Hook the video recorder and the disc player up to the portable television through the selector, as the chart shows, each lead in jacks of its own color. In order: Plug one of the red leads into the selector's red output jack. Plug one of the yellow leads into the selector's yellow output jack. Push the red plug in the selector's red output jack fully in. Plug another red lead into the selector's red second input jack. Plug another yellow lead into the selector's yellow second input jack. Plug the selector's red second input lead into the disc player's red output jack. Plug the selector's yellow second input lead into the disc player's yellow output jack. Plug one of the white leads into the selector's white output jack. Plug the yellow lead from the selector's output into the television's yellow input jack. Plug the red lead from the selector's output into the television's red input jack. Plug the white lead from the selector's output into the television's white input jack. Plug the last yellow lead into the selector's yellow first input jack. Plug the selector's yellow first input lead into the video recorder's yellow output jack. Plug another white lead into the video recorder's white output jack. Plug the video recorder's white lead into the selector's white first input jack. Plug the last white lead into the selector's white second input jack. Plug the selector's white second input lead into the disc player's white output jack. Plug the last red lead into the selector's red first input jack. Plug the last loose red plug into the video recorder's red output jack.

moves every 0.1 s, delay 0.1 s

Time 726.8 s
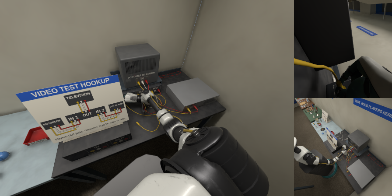C546 R453656391438562548422446468000t517536624i518557625m506545563r490543556l478542551e536621309 E462545

R498498504
R497497505
hold
hold
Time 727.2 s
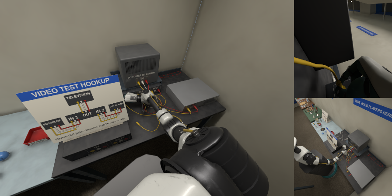C546 R452656391438562548422446468000t518536624i518557625m506545563r490543556l478542551e536620309 E462545

hold
R498498503
hold
hold
R498498501
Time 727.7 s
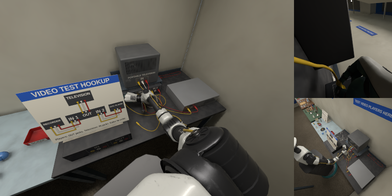C546 R452656392438562548422446468000t517536624i518557625m506545563r490543556l478542551e536620309 E462545

R499498500
R499498498
R500498497
R500498496
R501498496
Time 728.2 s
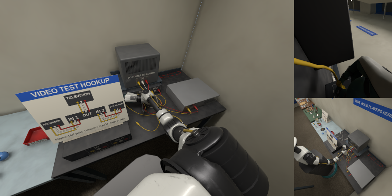C546 R453656391438561549422446468000t516536624i517557625m506545563r490543556l478542551e537621308 E462545

hold
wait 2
Rt501508498i500492497
Rt500501500i500501500
R500498497t500498500i500502500
